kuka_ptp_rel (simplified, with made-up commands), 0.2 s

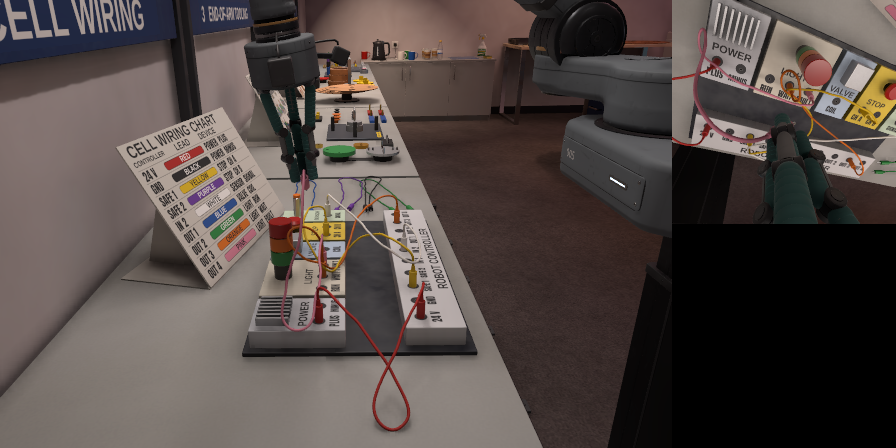R joints 66 -72 44 73 -27 83 -80, 531 -116 246, -13 -6 -99, 88 -46 -9, 16. Torso joints 857. Base. Camera 474 678 475, 1 -93 -37, -100 0 -2

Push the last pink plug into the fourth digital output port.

PTP_REL {A1 3.85, A2 3.32, A3 -0.41, A4 1.40, A5 4.69, A6 0.99, A7 -3.73}
GRIP(8.6)
